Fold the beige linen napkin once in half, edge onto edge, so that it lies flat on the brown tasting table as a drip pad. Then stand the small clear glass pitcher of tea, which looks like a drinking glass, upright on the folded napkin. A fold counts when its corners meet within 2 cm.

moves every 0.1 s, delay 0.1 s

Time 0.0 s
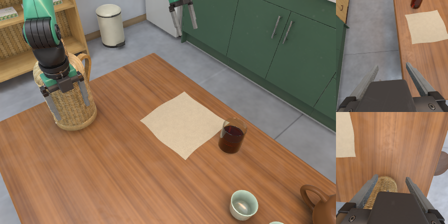C547 R431635376500600500423500436080e421531418 L523634492531588463423500436080e469554557

hold
R504499497499499500500
R520494487495497499500
R544485475489495498500e519504509
R566477467484493497500e527505513
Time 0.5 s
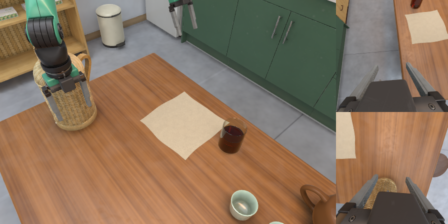C547 R435634374501600497425498434080e422531418 L523634492531588463423500436080e469554557

R570474470484492496500
R553480480488494496500
R529488489
R510496496
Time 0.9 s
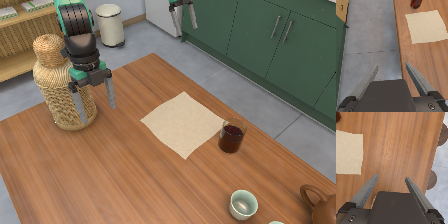C547 R456626365505598480430490429080e431533423 L523634492531588463423500436080e469554557

hold
hold
hold
R512502506499498500500 L503500502500498500500
R525503513498496500494 L506501505500496500494
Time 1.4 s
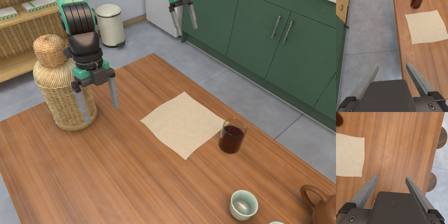C547 R457626364506598480430490429080e432532423 L523634492531588463423500436080e469554557

R541505524498493499500 L509501509500493500500
R548507530497492499491 L511501511500491499490
R553508536497491499500 L512501512500490499500
R553508540497491498496 L513501512500490499497
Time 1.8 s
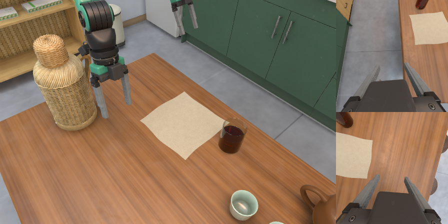C547 R468627371508597478435488425071e436535429 L526635494534588465428500431070e468554556

R551507543497491498500 L513501512500489499500
R548507545498491498496 L512501512500489499496
R547507548498491497500 L512501512500489499500
R545506549498491497497 L512501513500490499496
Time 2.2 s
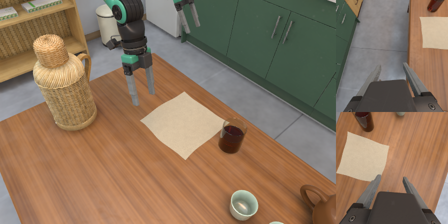C547 R484630384512596475442486420063e443539438 L530635498538587469436501423063e467554555

R541506552498491497500 L511501513500490499500
R539506554498490497496 L511501514500490499497
R536506556498490496500 L511500513500490499500
R533505559498490496496 L511500514500490499496
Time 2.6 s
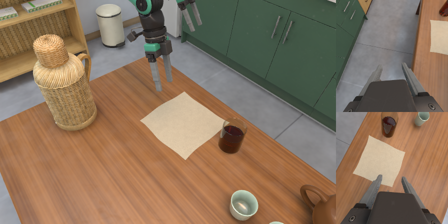C547 R501632404518595474452485414056e447542449 L534635503543587475448501415056e466554554

R530505560499490496500 L511500513500490499500
R527505561499490495496 L510500514500489499496
R523505563499490495500 L510500514500489498500
R520504564500490495497 L509500515500490498496
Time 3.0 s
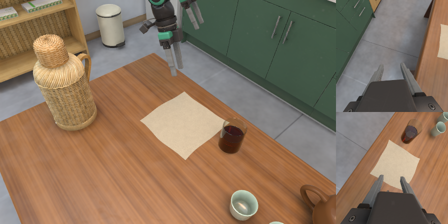C547 R511634424525593474461485409048e447545459 L538636508547586480459502409048e466554553

R516504566500490495500 L509500515500490498500
R514503566501490495496 L510500514499490499496
R509503567501489495500 L509500515499490499500
R506503567501489495496 L509500515499490499496
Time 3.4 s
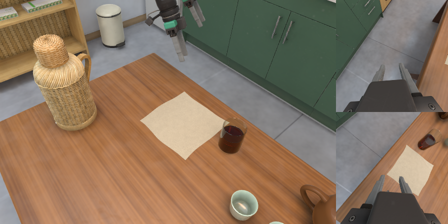C547 R517635447534591477472486405041e444548469 L541636513551585486470502404040e465554552

R502502567501489495500 L508500515500490498500
R498502567502489495500 L508499515500489498500
R494502567502489495500 L508499515500489498500
R491501567503489495500 L507499516499490498500
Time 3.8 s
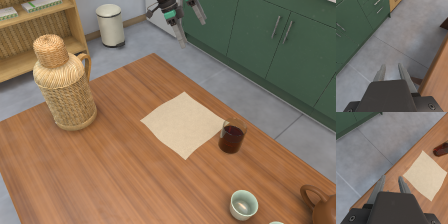C547 R518636471541589482483488402037e440551477 L544636518554584492482502402036e465555550

R487501567503489495500 L507499516499490498500
R484500566504488495500 L506499516499490498500
R479500565504488495500 L506499516500490498500
R476500564505488496500 L506499516500490498500
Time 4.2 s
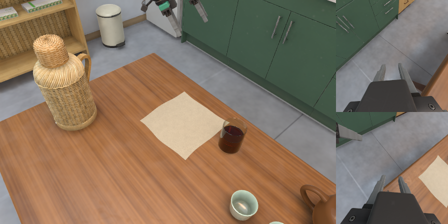C547 R515636491548587489494491401037e433553483 L546635523556583497493501400036e464555549

R472500562505488496500 L506499517500490498500
R470499559505488496500 L506499516499490498500
R473499549504490497500 L504499514499491498500
R478499536504492498500 L503499510499494498500
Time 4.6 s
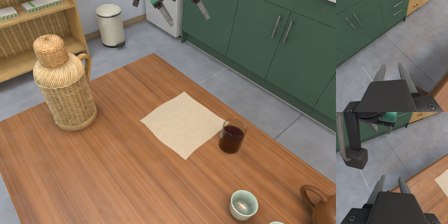C547 R504636516554584502510496401037e425555486 L548635529558581504507501400036e464555548

R487500520 L502499506500496499500
R494500508
hold
hold
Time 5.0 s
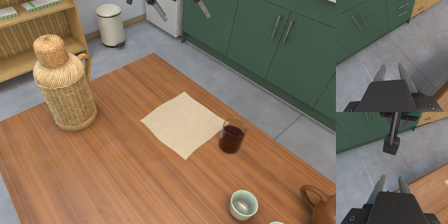C547 R498635525555583508516499401037e422556486 L549635532559581508513500401036e463555547

R500500500
B500500499
B503501492
B508502478
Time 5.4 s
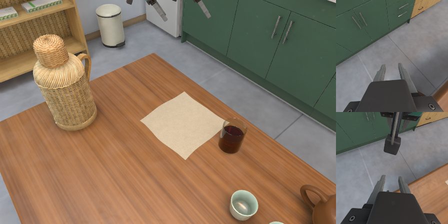C547 R498635525555583509516500401037e422556486 L549635532559581508513500401036e464555547

B513503462
B518504449
B522505438
B524505431
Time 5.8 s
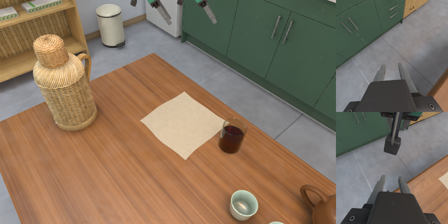C547 R505635515555583502504500400037e424556486 L556635516559581501501500400036e472555542

B525505427
B525505428
B524504432
B521504441
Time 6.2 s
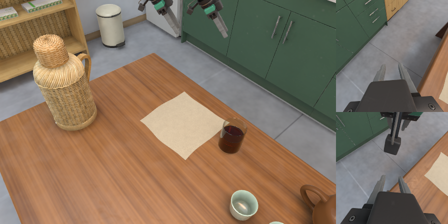C547 R514635494555583490483500401037e428556484 L564634485558581488480500402036e487555529

L499501500 B516503452
B511503466
B506502481
B503501491
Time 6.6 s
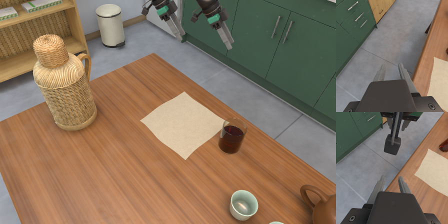C547 R517635482553583483470500405037e431556482 L565635465556581481467500405036e495555518

B504503486
B508507472
B512511455
B515513443
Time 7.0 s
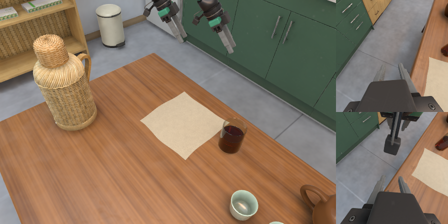C547 R518635476552583480464500407037e433556481 L566635457555581477462500408036e499555514

B518514434
B520516428
B520516427
B519516429
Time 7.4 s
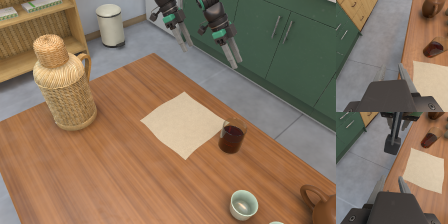C547 R523635459547583470447500415037e439556481 L565635431549581467444500417036e510555501

B518514435
B515512445
B512509458
B508506472
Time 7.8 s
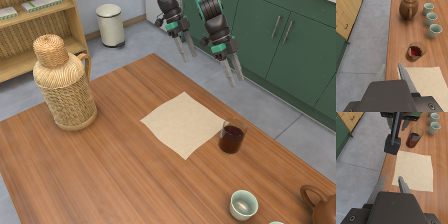C547 R523635442541583462432500426037e445556479 L560635407542581459430500429036e519555485

B503503487
hold
hold
hold
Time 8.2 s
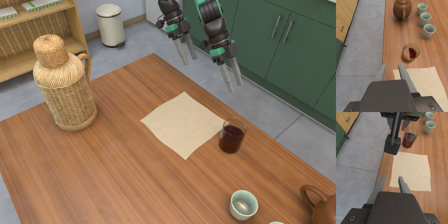C547 R523635439539583461430500429037e447556478 L559635403541581457427500431036e521555480

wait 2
R500501500 L500501500
R500506500e500506500 L500506500e500506500
R500514500e500514500 L500514500e500514500
R500523500e501522500 L500523500e500522499
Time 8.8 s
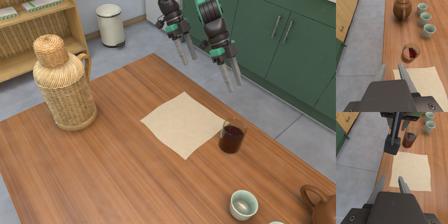C547 R523636439539583461430500429037e447556479 L558635403541581457427500431036e521555480

R500529500e503525499 L500529500e501526498
R500530500e503525499 L500530500e501527498
R500528500e502525500 L500528500e500526499
R500527500e501525500 L500527500e500526499
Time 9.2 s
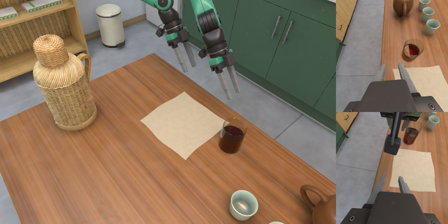C547 R523644439539583461430500429037e448564478 L559643403541581457428500431036e521563480

R500526500e500526500 L500526500e500526500
R500526500e500526500 L500526500e500526500
R500525500e499526500 L500525500e500526500
R500526500e500526500 L500525500e500526500
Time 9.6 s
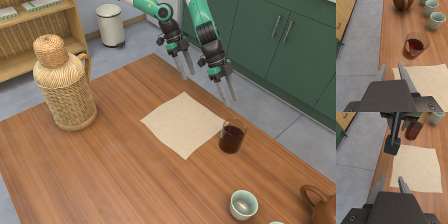C547 R523654439539583461430500429037e448573478 L559654403541581457427500431036e521572480

R500525500e499526500 L500524500e500526501
R500521500e497527501 L500520500e500525503
R500513500e496521501 L500513500e499519503
hold
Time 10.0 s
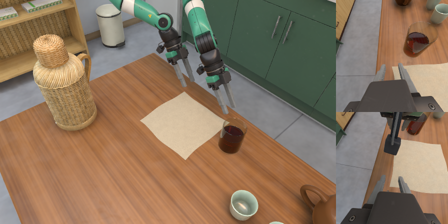C547 R523663439539583461430500429037e448582478 L559662403541581457427500431036e521581480

R500501500
hold
hold
hold
R500501500 L500501500
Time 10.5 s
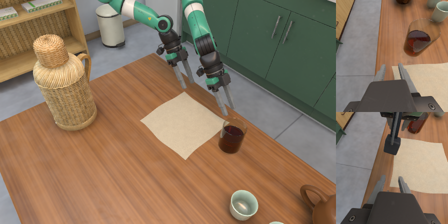C547 R523664439539583461430500429037e447585479 L559664403541581457427500431036e520584481

R500505500 L500505500
R500510499 L499511499
R501516498 L499517499
R501520497501500500500 L499521498
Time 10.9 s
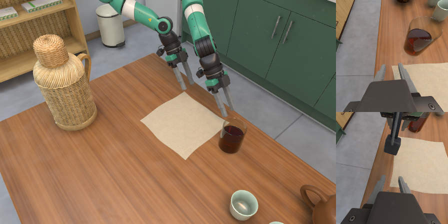C547 R523666439539583461430500429037e448585478 L558665403541581457428500431036e521584480

R500522498 L499523499
R500522498 L499523499
R500519499 L499520499
R500514500 L499515500500500500500
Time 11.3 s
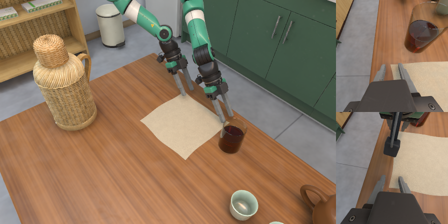C547 R523674438539583461430500429037e454583476 L558674402541581457427500431036e522585475

R500508501
L499504501
R499503501501500501500
R498503501
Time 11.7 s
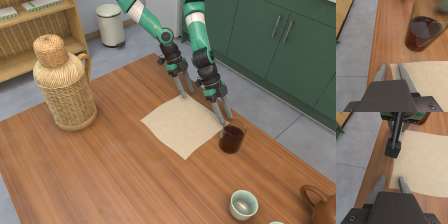C547 R524676438539583461430500429037e459580475 L558676402541580456427500431035e523586473

hold
L500504502501500500500
hold
hold
R498503501501500500492 L499504501501500500493
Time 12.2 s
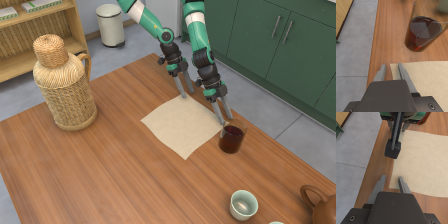C547 R524676438539584461430499429037e459580475 L558676402541580456427499431036e523586473

R496503499 L497503500
R494502497501500500484 L496502498501500500488
R494502497 L496502498
R493502497501500500490 L496502498502500500490
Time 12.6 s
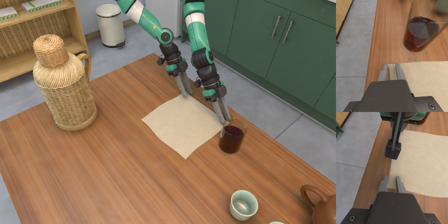C547 R523676437539584461430499429021e458581475 L557676401541580455427499431021e523586473

R492502496501500500490 L494502497501500500490
R494502498501500500496 L495502498501500500496
R493502497 L495502497
R494502497500500501495 L496503498501500500495
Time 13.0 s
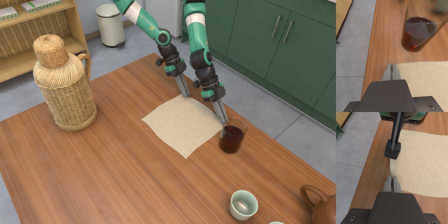C547 R522676436539584462430500429004e456582474 L556676400541580456427500431004e524586472

R494502497 L496503498
R495503498 L497502499
hold
L498502500
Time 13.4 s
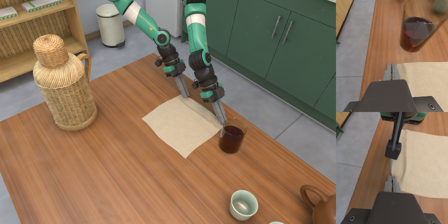C547 R521676435539583461430500429002e455582474 L555676399541580456427500431001e524586472

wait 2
R492496496501500499500 L495496497499500502500
R487489492502501497500 L490489493497501503500
R483480488502501495500 L485479488495502504500
R482473485502501493500 L483473485493502505500
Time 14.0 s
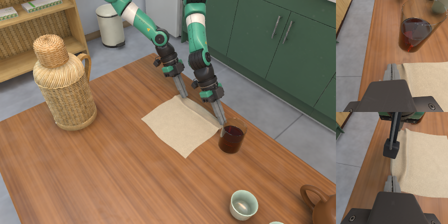C547 R519675434540584462430502429002e451583475 L554674398540580455427498432001e525586472

R480469483502501492500 L482470483493502505500
R479469482502501493500 L480470482493503505500
R478469481502502494500 L479470481493503505500
R478471480501502494500 L479471481493503505500
